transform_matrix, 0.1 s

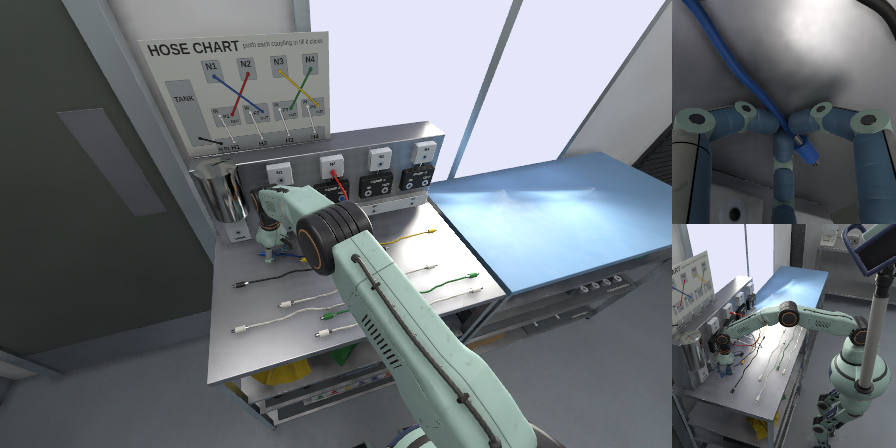R 632 254 0, 3 9 -100, -18 98 9, 9, tips 0 -13 132, 11 7 133, -11 5 134. Base. Head -15 45. Camera 48 188 696, 68 -18 -71, -26 -97 0
matrix: -0.983 -0.182 0.030 0.632 -0.178 0.979 0.094 0.254 -0.047 0.087 -0.995 0.000; gripper: 0.009; thumb: 0.000 -0.013 0.132; index: 0.011 0.007 0.133; middle: -0.011 0.005 0.134
base: 0.000 0.000 0.000
head: -0.262 0.784

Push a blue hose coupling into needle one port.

matrix: -0.983 -0.182 0.027 0.632 -0.179 0.979 0.096 0.255 -0.044 0.089 -0.995 -0.006; gripper: 0.006; thumb: 0.000 -0.015 0.133; index: 0.011 0.006 0.133; middle: -0.005 0.003 0.132
head: -0.264 0.784
